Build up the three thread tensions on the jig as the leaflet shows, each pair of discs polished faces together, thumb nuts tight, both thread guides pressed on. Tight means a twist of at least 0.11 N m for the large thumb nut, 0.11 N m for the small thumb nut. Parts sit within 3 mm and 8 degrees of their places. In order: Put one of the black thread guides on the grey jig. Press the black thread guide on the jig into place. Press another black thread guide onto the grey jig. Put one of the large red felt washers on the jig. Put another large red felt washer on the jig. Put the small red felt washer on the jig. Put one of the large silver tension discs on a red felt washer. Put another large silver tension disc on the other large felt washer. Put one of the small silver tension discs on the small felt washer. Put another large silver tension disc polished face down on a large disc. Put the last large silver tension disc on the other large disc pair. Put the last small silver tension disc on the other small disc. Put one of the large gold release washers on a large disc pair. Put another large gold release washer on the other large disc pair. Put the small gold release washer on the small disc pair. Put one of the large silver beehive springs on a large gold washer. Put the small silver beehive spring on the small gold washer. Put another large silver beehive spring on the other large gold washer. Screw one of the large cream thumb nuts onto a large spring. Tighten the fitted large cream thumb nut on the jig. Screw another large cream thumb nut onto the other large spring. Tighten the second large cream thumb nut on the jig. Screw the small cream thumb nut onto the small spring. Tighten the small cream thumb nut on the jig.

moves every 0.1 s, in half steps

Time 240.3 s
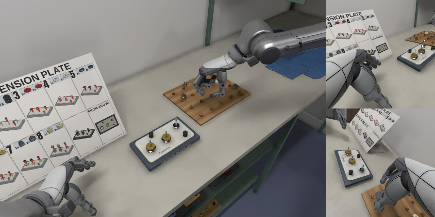C543 R531623396493599484404498528013t516530621i518572623m506547579r489543570e643555375 L446634320538589526531515406104t509510633i525388635m506387635r489387631e405571204

R564492550507492496500
R565492548509494496500r500500501
R567494549509494496500
R569498547509494498500
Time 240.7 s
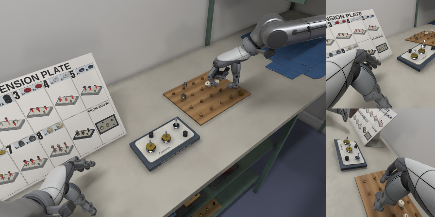C543 R546623408496599491403498522015t516529622i518573624m506547580r489543571e648549370 L446634320537589526531515406104t509510633i525388635m506387635r489387631e405571204

R567500547507492497500
R567502549507492496500
R568502551509494496500
R568502551509494496500
